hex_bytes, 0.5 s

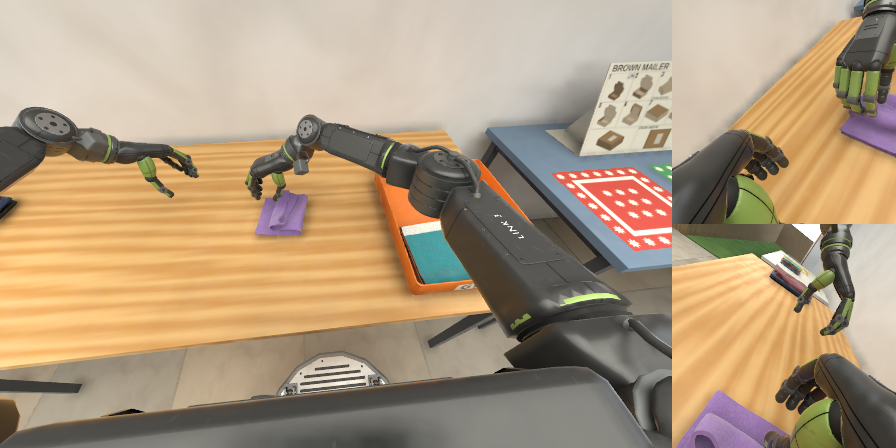R -189 439 440, -21 98 -8, -98 -21 1, 30, tips 15 24 124, 21 69 125, 4 70 125, -12 71 121, -27 72 109. L -399 391 440, 23 97 -6, -44 5 -90, 62, tips 15 -9 125, 21 -85 126, 4 -85 125, -13 -86 122, -27 -84 110. Base. Head -5 52. Camera 524, 0 79 61, 100 0 0

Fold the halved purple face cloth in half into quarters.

82460D79C79B80C802C5180085F7FA7FF7CB7F98017E17F98007BA8017FD7BC8018017FE8008008008005B2800800800800800800800800800800800800800800800800800800800800
